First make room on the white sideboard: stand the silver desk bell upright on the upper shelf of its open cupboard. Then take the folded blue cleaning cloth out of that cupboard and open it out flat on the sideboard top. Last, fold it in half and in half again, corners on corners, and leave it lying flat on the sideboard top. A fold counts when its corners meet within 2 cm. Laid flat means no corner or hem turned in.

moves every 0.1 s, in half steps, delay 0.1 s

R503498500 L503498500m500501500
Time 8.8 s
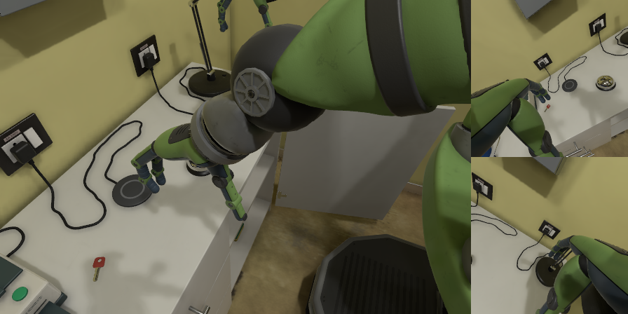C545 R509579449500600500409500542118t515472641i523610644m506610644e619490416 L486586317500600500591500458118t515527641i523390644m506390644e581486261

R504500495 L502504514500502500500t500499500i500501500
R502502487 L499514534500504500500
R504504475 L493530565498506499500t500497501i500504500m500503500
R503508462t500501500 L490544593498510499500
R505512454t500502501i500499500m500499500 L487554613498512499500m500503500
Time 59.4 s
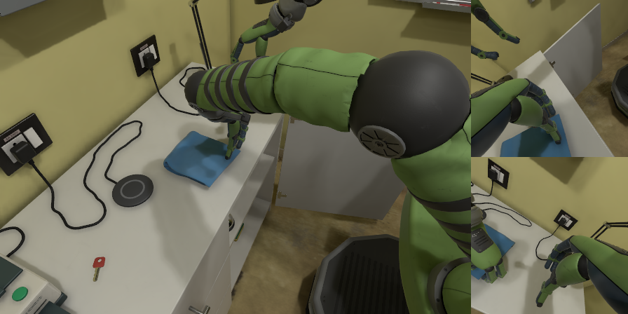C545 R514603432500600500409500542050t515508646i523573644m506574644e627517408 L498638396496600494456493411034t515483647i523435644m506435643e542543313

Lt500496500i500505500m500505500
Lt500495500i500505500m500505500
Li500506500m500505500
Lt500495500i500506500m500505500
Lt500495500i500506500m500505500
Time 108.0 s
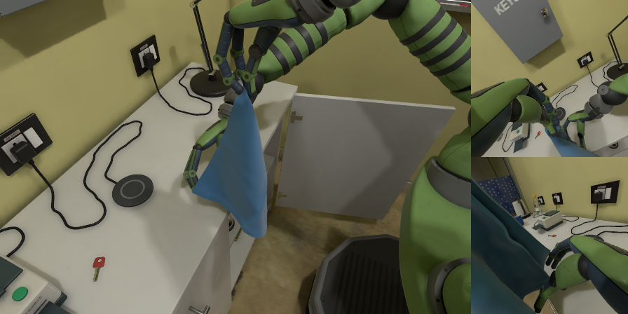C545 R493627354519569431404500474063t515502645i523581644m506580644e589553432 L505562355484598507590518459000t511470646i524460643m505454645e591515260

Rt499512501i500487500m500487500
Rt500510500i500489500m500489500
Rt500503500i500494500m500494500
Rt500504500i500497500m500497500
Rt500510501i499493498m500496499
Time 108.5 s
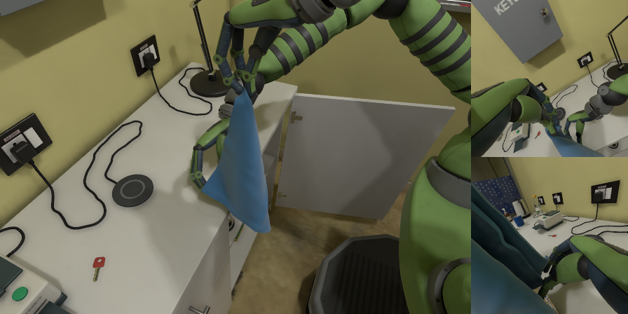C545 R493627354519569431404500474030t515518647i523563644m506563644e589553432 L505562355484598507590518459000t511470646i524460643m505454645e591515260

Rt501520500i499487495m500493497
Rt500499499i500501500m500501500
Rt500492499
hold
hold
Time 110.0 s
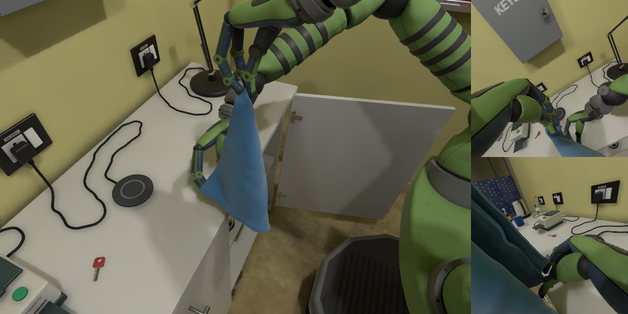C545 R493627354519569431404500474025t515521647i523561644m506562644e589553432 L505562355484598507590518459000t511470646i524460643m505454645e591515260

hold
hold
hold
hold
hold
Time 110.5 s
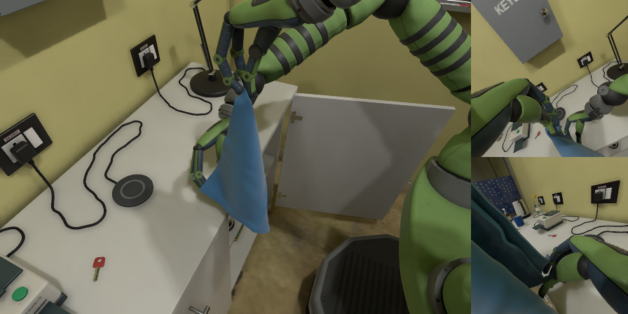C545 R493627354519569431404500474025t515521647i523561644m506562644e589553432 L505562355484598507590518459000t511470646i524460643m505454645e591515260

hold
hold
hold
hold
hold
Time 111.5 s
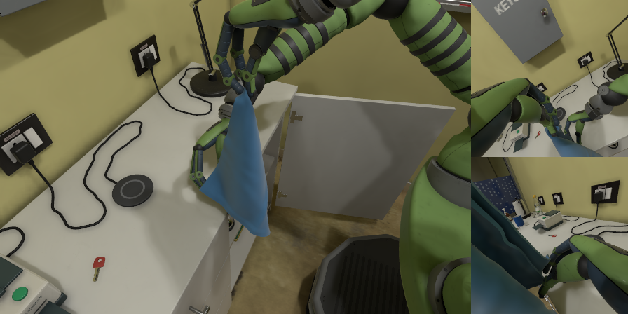C545 R493627354519569431404500474025t515521647i523561644m506562644e589553432 L505562355484598507590518459000t511470646i524460643m505454645e591515260

hold
hold
hold
hold
hold
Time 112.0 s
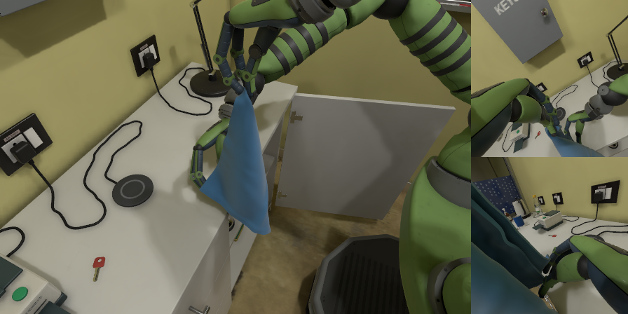C545 R493627354519569431404500474025t515521647i523561644m506562644e589553432 L505562355484598507590518459000t511470646i524460643m505454645e591515260

hold
hold
hold
hold
R508496496500492500500t500502500i500499500m500498500e496500492
R513496492500484500500t500504500m500499499
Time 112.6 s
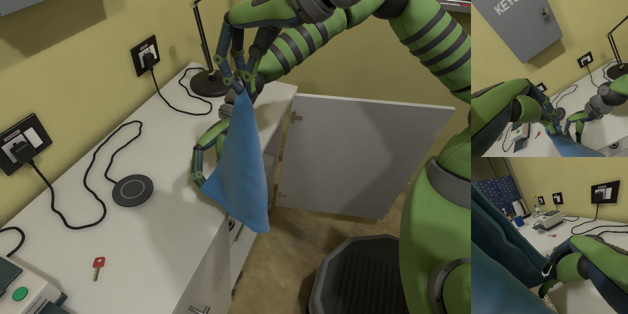C545 R493627354519569431404500474025t515521647i523561644m506562644e589553432 L505562355484598507590518459000t511470646i524460643m505454645e591515260

R517496488500478500500t500512500i499493498m500496498
R517496488500478500500t500501500i501500500m501500500
R512496491500482500500t500506500i500496499m500497500
Rt500509500i500494499m500496500
Rt500508500i499495499
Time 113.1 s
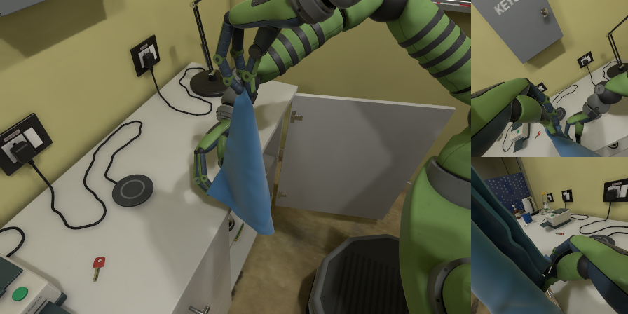C545 R496626352527569433407500462015t515528647i523558643m506559643e587554430 L505562355484598507590518459000t511470646i524460643m505454645e591515260

Rt500503500m500497500
hold
Rt500498500i501500501
hold
Rt500497500
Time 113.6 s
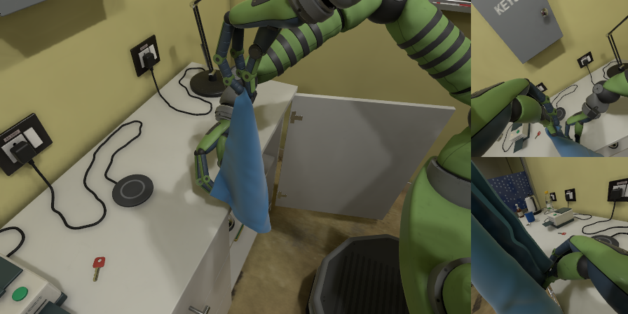C545 R496626352529569434408500460004t515534647i522553642m506554643e586555430 L505562355484598507590518459000t511470646i524460643m505454645e591515260

Rm500500501
hold
Ri500501500
Rt500499500
hold
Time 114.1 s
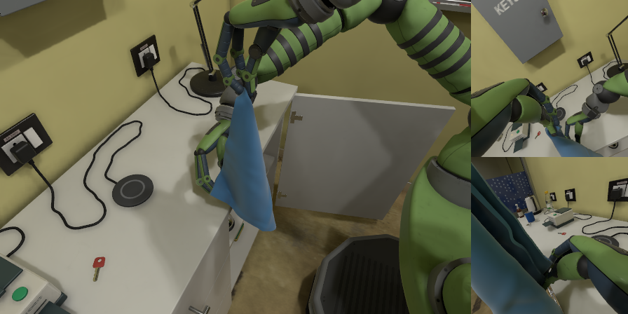C545 R496626352529569434408500460007t515531647i523553643m506554644e586555430 L505562355484598507590518459000t511470646i524460643m505454645e591515260

hold
hold
hold
hold
Rt500499500
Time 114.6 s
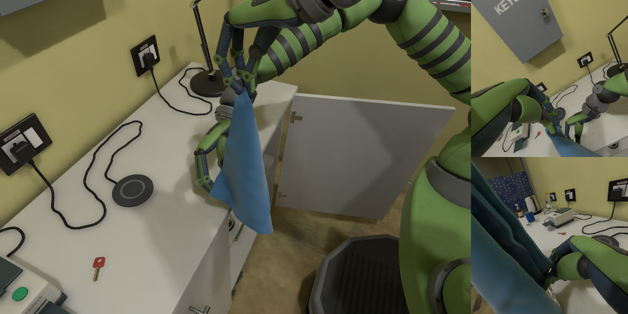C545 R496626352529569434408500460008t515531647i523554643m506554644e586555430 L505562355484598507590518459000t511470646i524460643m505454645e591515260

hold
hold
Rt500502500i500499500
Rt501512499i499493498m500496498
Rt502525497i497487495m500493497
Rt503532494i497483492m500490495
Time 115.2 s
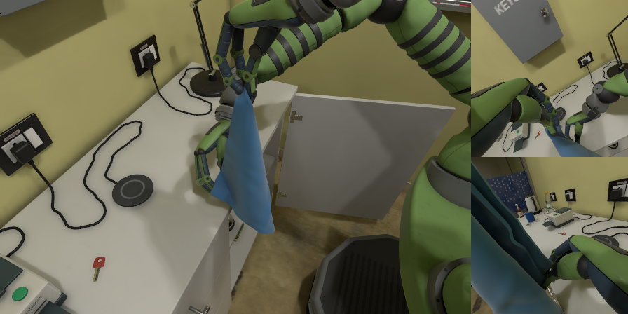C545 R496626352529569434408500460001t515535646i523551643m506552643e586555430 L505562355484598507590518459000t511470646i524460643m505454645e591515260

Rt503531494i497481492m500491497
Rt503530493
Rt503530493m499491497
Rt503531492i495482491
Ri494481491m499490496
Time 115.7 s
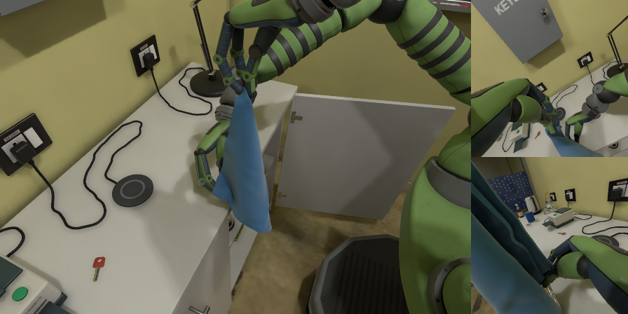C545 R496626352529569434408500460000t514539646i525549643m506548642e586555430 L505562355484598507590518459000t511470646i524460643m505454645e591515260

Rt504532493
Ri495480491m500489496
Rt506532493
hold
hold
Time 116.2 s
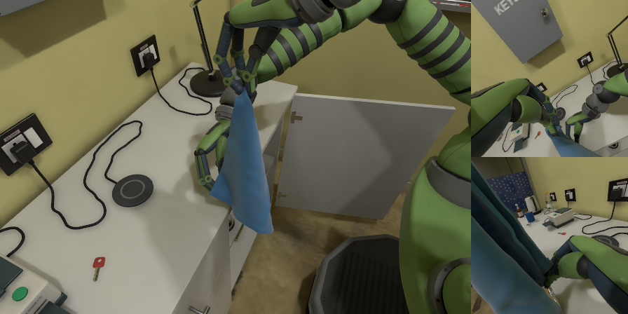C545 R496626352529569434408500460000t510539645i519548643m505548644e586555430 L505562355484598507590518459000t511470646i524460643m505454645e591515260

hold
hold
Ri500480490
hold
hold
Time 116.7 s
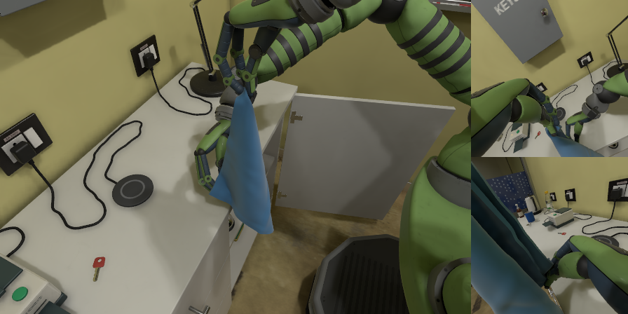C545 R496626352529569434408500460000t509539645i517548643m505548644e586555430 L505562355484598507590518459000t511470646i524460643m505454645e591515260

hold
hold
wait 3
R503490520503504502500
R503484540506508505500
R502478560510512507500
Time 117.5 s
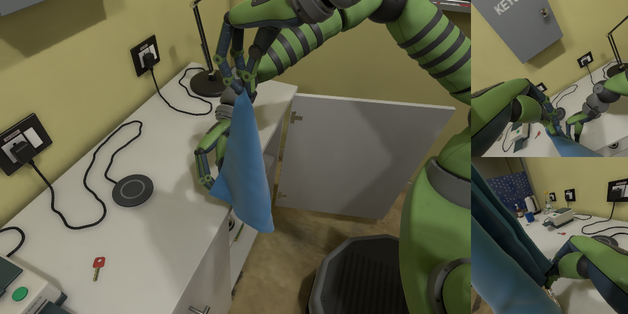C545 R496626352529570434408500461000t509538645i516548643m505548644e587554430 L505562355484598507590518459000t511470646i524460643m505454645e591515260

R504474568512514507500
R504470574514514508500
R508464576516516509500
R515458579520518510500
R524450581523522510500t509533493
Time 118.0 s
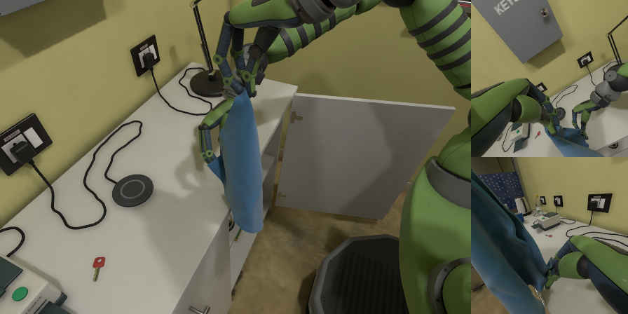C545 R496621367518577438405498470000t509539645i516548643m505548644e594547434 L505562355484598507590517459000t511470646i524460643m505454645e591515260

R536440582526524509500
R544432581530526510500
R550426580530528510500
R555422577533530510500
R557418574533532510500
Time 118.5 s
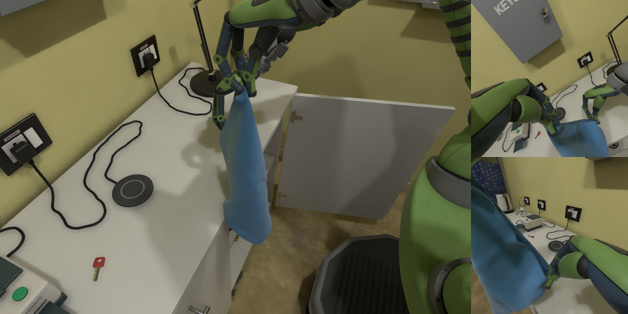C545 R502610383503587451401495486000t508539645i516548643m505548644e612532431 L505562355484598507590517459000t511470646i524460643m505454645e591515260

R558412569531532509500
R558408562532534507500
R558404556531534506500
R558400546532536504500
R558398539530538503500
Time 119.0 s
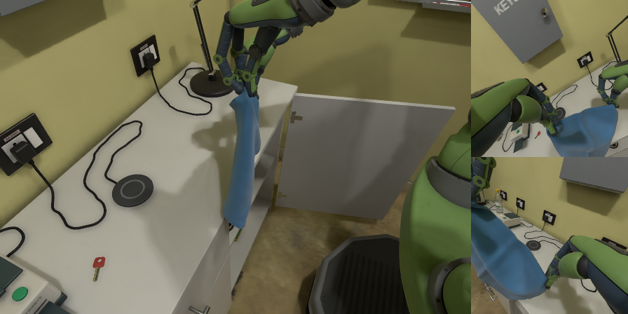C545 R513593397489595472401491507000t508539645i516547643m505548644e634518421 L505562355484598507590517459000t511470646i524460643m505454645e591515261

R557396534530538500500
R558394529530538500500
R557394528530538500500
R553396525530538500500
R546408522526534499500
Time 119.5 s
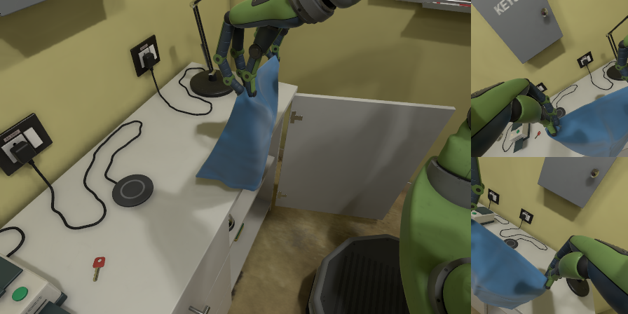C545 R523574405484599494405486529000t508539645i516547643m505548644e651513414 L505562355484598507590517459000t511470646i524460643m505454645e591515261

R537428518520528500500
R524452511513518500500
hold
hold
hold
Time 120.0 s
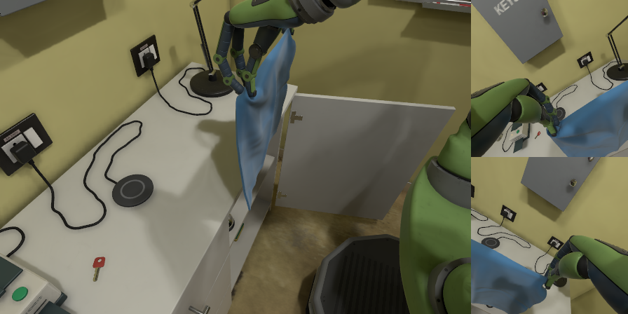C545 R529562408484599506410483541000t508539645i516547642m505548645e656512414 L505562355484598507590517459000t512470646i524460643m505454645e591515261

hold
hold
hold
hold
hold
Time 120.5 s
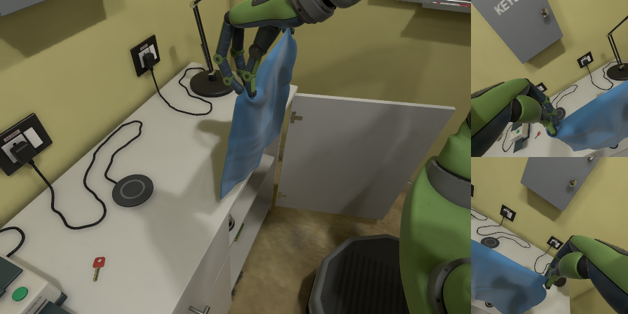C545 R529562408484599507411483541000t508539645i516547642m505548645e656512414 L505562355484598507590518459000t512470646i524460643m505454645e591515261

hold
hold
hold
hold
hold
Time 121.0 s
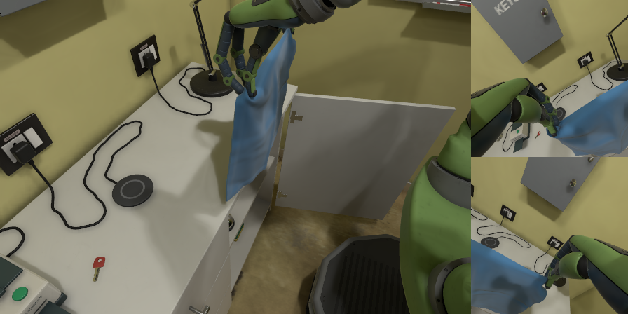C545 R529562408484599507410483541000t508539645i516547642m505548645e656512414 L505562355484598507590518459000t512470646i524460643m505454645e591515261

hold
hold
hold
hold
hold
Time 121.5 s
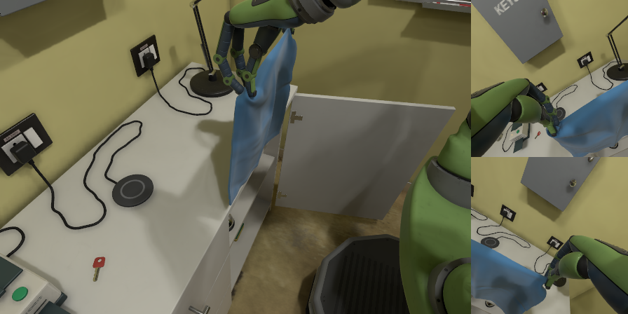C545 R529562408484599507410483541000t508539645i516547642m505548645e656512414 L505562355484598507590518459000t512470646i524460643m505454645e591515261

hold
hold
hold
hold
hold
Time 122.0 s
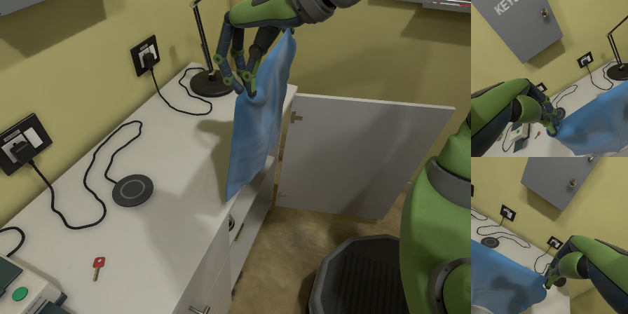C545 R529562408484599507410483541000t508539645i516547642m505548645e656512414 L505562355484598507590518459000t512470646i524460643m505454645e591515261

hold
hold
hold
hold
hold
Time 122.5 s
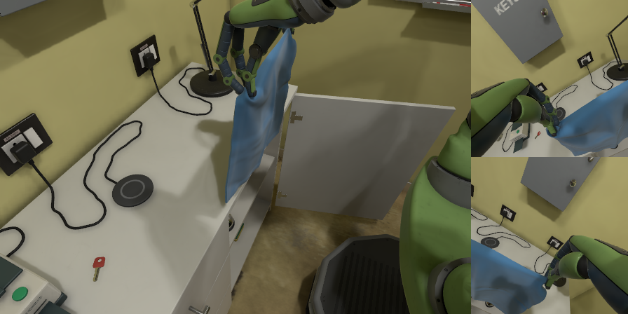C545 R529562408484599507410483541000t508539645i516547642m505548645e656512414 L505562355484598507590518459000t512470646i524460643m505454645e591515261

hold
hold
hold
hold
hold
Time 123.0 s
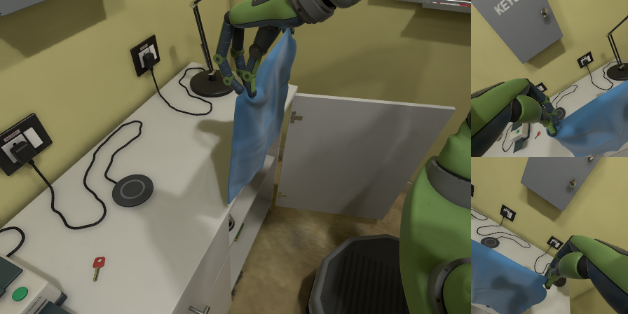C545 R529562408484599507410483541000t508539645i516547642m505548645e656512414 L505562355484598507590518459000t512470646i524460643m505454645e591515261

hold
hold
hold
hold
hold
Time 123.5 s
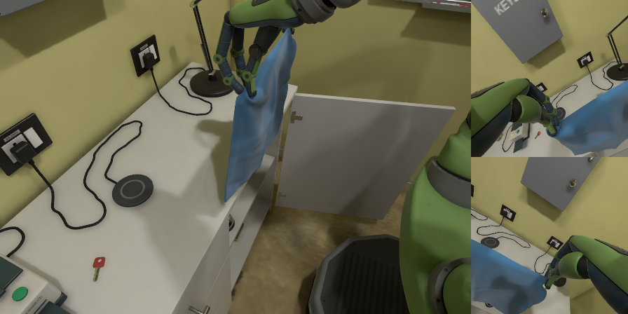C545 R529562408484599507410483541000t508539645i516547642m505548645e656512414 L505562355484598507590518459000t512470646i524460643m505454645e591515261

hold
hold
hold
hold
hold
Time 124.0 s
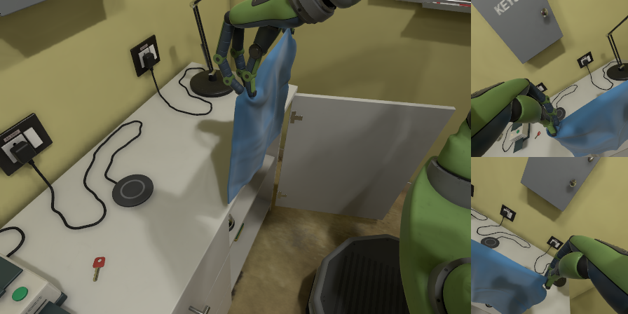C545 R529562408484599507410483541000t508539645i516547642m505548645e656512414 L505562355484598507590518459000t512470646i524460643m505454645e591515261

hold
hold
hold
hold
hold
hold
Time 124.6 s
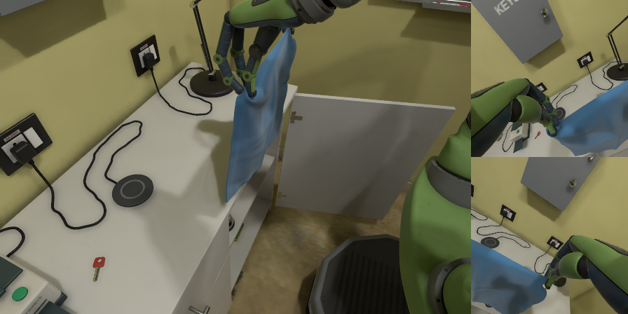C545 R529562408484599507410483541000t508539645i516547642m505548645e656512414 L505562355484598507590518459000t512470646i524460643m505454645e591515261

hold
hold
hold
R523508493502500501500 L525508494500500503500
R545522487502500504500 L546522489
R566548480 L568546484502500504500
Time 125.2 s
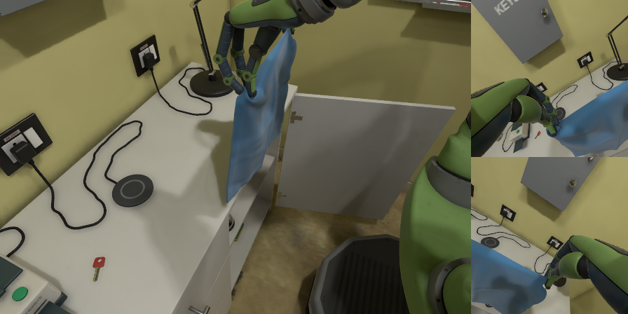C545 R529562408484598507411483541000t508539645i516547642m505548645e656512414 L505562355484598507590518459000t512470646i524460643m505454645e591515260

R570572480502500504500 L572570484
R555594484 L557594488
R533608493500500500500 L533608493
R506614502498500496500 L507614500498500496500
R482614511498500493500 L483614510
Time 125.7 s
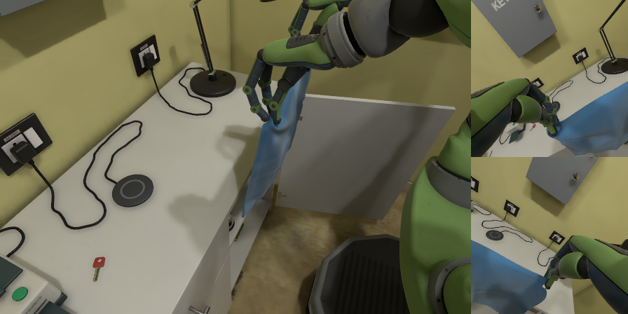C545 R540576405482598508411480541000t508539645i516547642m505548645e664513420 L516576352482598508589520460000t511470646i524460643m505454645e592518251

R456604522496500492500 L454604521496500492500
R434590530496502492500 L434590530496500492500
R418572538496502492500 L415574539496500492500
R406562544498500493500 L406562541498500493500e472484642
R401554548496500495500 L401554545498500493500
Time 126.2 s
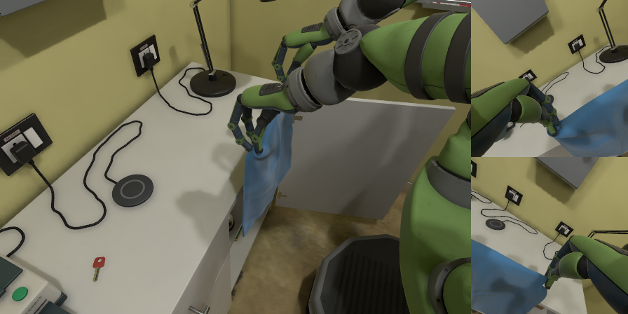C545 R533595408487599506410485541000t508539645i516547642m505548645e651512413 L509595356486599506590515459000t511470646i524460643m505454645e590514267

R398552548496500495500 L398550545498500493500
R400552549496500495500 L398550545498500493500
R399554547496500495500 L398554545
R401556548496500495500 L399556547498500496500
R402558546496500495500 L401558545498500496500
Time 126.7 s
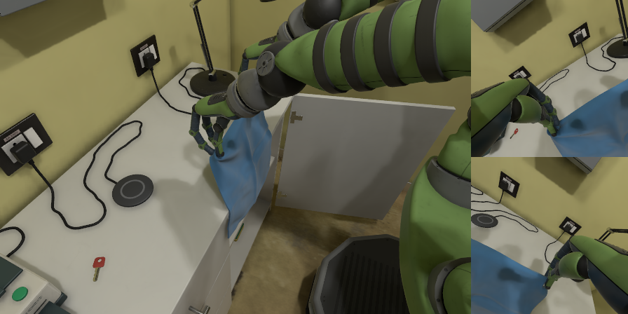C545 R512607418492600504410491542000t508539645i516547642m505548645e628516408 L488607365492600503591508459000t511470646i524460643m505454645e580515292

R403558545496500495500 L401558545498500493500
R403560545496500495500 L402560543
R403560545498500496500 L405560543499500494500
R406560544498500496500 L406560541498500496500
R409556544498500496500 L409556541498500496500
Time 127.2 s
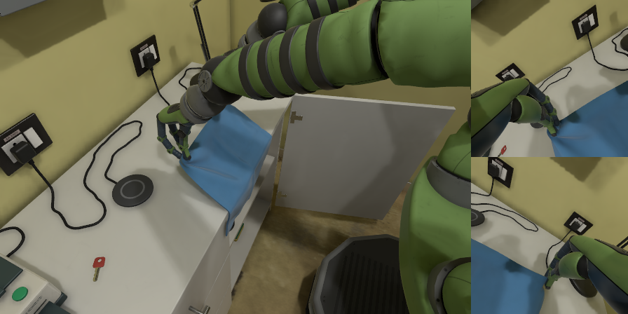C545 R494618426497600502409496542000t508539645i516547642m505548645e607528412 L470618373496600502591504459000t511470646i524460643m505454645e562525307

R413552542 L413554539498500496500
R417548540498500499500 L418548538
R422544536498500499500 L422544536
R428540536 L426540534500500500500
R432538534 L430536532
